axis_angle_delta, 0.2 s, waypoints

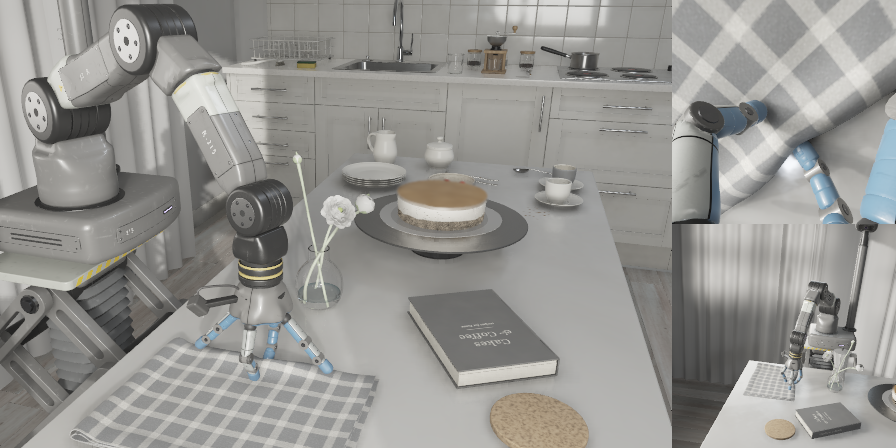R 428 -161 13, -1 -5 -100, 0 100 -5, 31, tips 0 -26 123, 96 0 108, 0 19 123, -96 0 109. Camera 741 -825 501, -28 89 -36, 96 30 0

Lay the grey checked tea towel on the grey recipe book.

position: 0.0 -0.3 -0.1; rotation: 0.76 0.42 0.49 0.2; gripper: 2.3; thumb: 0.0 0.5 0.0; index: 0.0 0.0 0.0; middle: 0.0 -0.5 0.0; ring: 0.0 0.0 0.0
